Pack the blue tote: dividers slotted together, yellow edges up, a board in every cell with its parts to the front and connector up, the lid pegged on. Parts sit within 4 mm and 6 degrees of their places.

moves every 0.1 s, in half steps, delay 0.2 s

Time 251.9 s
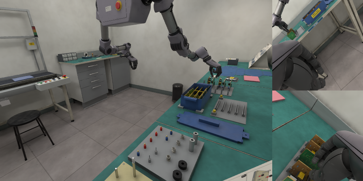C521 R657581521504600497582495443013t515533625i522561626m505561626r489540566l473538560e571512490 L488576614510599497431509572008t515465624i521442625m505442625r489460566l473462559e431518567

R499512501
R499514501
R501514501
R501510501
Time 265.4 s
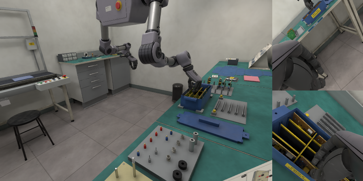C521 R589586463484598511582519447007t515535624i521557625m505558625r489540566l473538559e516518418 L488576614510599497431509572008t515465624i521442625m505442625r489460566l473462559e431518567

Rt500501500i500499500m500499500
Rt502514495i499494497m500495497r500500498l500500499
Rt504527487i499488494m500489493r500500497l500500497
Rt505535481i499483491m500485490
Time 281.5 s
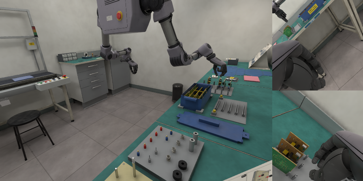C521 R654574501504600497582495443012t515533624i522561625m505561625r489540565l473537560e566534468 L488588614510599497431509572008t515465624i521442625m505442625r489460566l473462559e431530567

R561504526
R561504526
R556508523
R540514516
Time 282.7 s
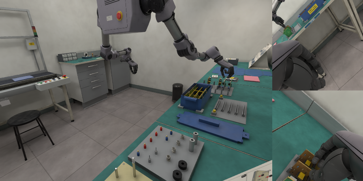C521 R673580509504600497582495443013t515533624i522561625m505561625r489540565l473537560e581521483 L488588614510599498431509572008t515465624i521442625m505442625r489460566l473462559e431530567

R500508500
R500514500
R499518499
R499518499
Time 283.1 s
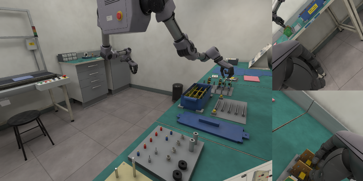C521 R673582509504600497582495443013t515533624i522561625m505561625r489540565l473537560e581521483 L488588614510599498431509572008t515465624i521442625m505442625r489460566l473462559e431530567

R499516499
R500510500
R500506500
R501502501
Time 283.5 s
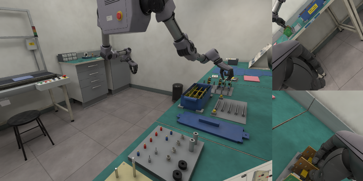C521 R673585509504600497582495443013t515533624i522561625m505561625r489540565l473537560e581521484 L488588614510599498431509572008t515465624i521442625m505442625r489460566l473462559e431530567

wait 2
R500500500
Rt500502500i500498500m500499500
Rt500505500i499494500m500495500
hold
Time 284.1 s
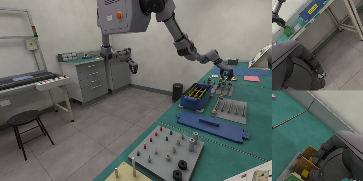C521 R673586509504600497582495443012t515533624i522561625m505561625r489540565l473537560e581521484 L488588614510599497431509572008t515465624i521442625m505442625r489460566l473462559e431530567

Rt500504500i499494500m500495500
Rt500504500i499494500m500495500
Rt500504500m500495500
Rt500504500i500498499m500496500
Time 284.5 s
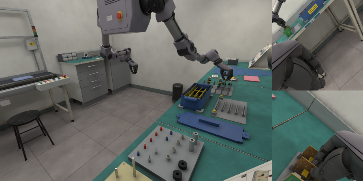C521 R673586509504600497582495443002t515538624i521555626m505555625r489540565l473537560e581521484 L488588614510599497431509572008t515465624i521442625m505442625r489460566l473462559e431530567

Rt501507497i499493497m500497498
Rt502520491i499487495m500492495r500501498l500500498
Rt504532483i499482492m500486491r500500497
Rt505535481i498481491m500486491l500500497
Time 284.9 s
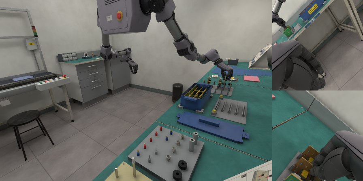C521 R673585509504600497582495443000t515539625i521552626m505552625r489540565l473537560e581521484 L489588614510599497431509572008t515465624i521442625m505442625r489460566l473462559e431530567

Rt505535481i498480491m500486492r500500497
R499494501i498479490r500500497l500500498
R497488500l500500498
R500480500m500485491r500500497l500500498
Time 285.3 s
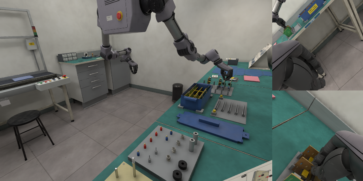C521 R673586509505600497582495443000t515541624i521552626m505551624r489540562l473537556e581521484 L488588614510599497431509572008t515465624i521442625m505442625r489460566l473462559e431530567

R500474500
R501470501r500501497l500501498
R500468500
R500466500
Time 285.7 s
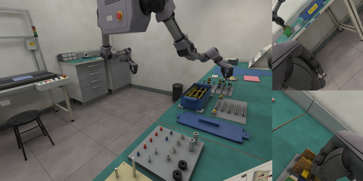C521 R673581509505600497582494443000t515541624i521551626m505551624r489540558l473537554e580521483 L488588614510599497431509572008t515465624i521442625m505442625r489460566l473462559e431530567

R500458500r500501499l500501498
R500452500
R499444499
R491446495t506534481r500501499l500501499
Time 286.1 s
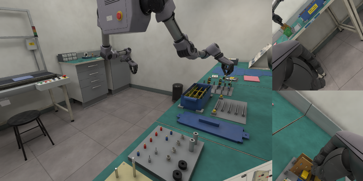C521 R673573509505600497582495443000t515541624i521551626m505551624r488541557l473539552e580522481 L488588614510599497431509572008t515465624i521442625m505442625r489460566l473462559e431530567

R483452489
R458472474
R437488459
R422502448
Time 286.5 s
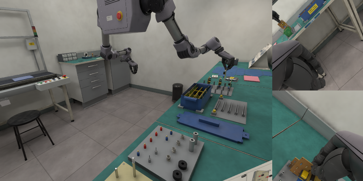C521 R670563507505600497582494443000t515541624i521551626m505551624r488542556l472540551e580524479 L488588614510599497431509572008t515465624i521442625m505442625r489460566l473462559e431530567

R421502447
R420502448
R418502447497500500500
R418504447
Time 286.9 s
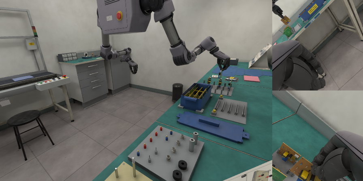C521 R655562497505600497582494443000t515541624i521551626m505551624r488543556l472540551e570532465 L488588614510599497431509572008t515465624i521442625m505442625r489460566l473462559e431530567

R421504449
R418504449
R417504448
R417506448500500500500
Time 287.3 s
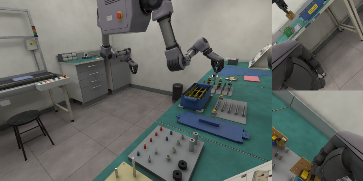C521 R638563487506600496582493443000t515541624i521551626m505551624r488543556l472540551e558537451 L488588614510599497431509572008t515465624i521442625m505442625r489460566l473462559e431530567

R418506447
R420504448
R421502449497500500500
R421502449
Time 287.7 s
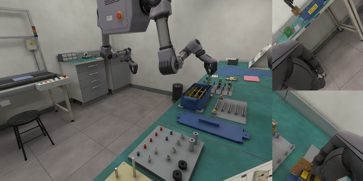C521 R621564476506600496582493443000t515541624i521551626m505551624r488543556l472540551e543539438 L488588614510599497431509572008t515465624i521442625m505442625r489460566l473462559e431530567

R418504449
R423502451500502500500
R430502455
R447500466500500500500
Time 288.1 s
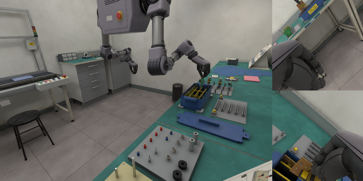C521 R605564465506600495582492443000t515541624i521551626m505551624r488543556l472540551e527536427 L488588614510599497431509572008t515465624i521442625m505442625r489460566l473462559e431530567

R467500480
R484500490
hold
hold
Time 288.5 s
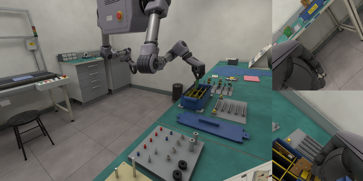C521 R595564459507600495582492443000t515541624i521551626m505551624r488543556l472540551e513531420 L488588614510599497431509572008t515465624i521442625m505442625r489460566l473462559e431530567

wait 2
R500502500
R501504499499500499500t507534482m500486492
R501512499
R501518499
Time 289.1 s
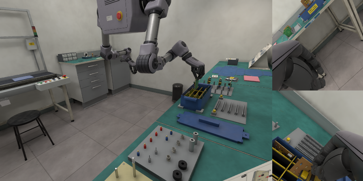C521 R595564459507600495582492443000t515541624i521551626m505551624r488543556l472540551e512531420 L488588614510599498431509572008t515465624i521442625m505442625r489460566l473462559e431530567

R500524497
R500528497
R499530499
R500530500
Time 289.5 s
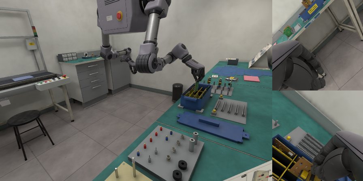C521 R595568459507600494582491443000t515541624i521552626m505551625r488543556l472540551e512530419 L488588614510599498431509572008t515465624i521442625m505442625r489460566l473462559e431530567

R500530500
R501530501
R500530500
R501526501
